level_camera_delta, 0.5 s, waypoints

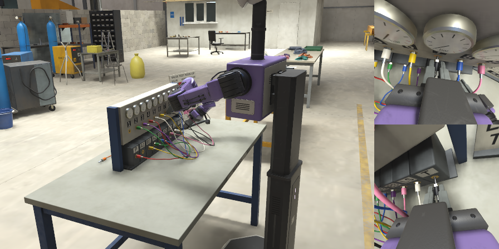R -24 659 2021, -70 71 3, 39 35 85, 14. L -115 528 1922, -57 78 26, 42 0 91, 14. Base. Camera 729, -1 30 95, 100 2 0

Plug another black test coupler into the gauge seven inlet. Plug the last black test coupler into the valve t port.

R486500506500500500486 L480500509501500501486 B500500500
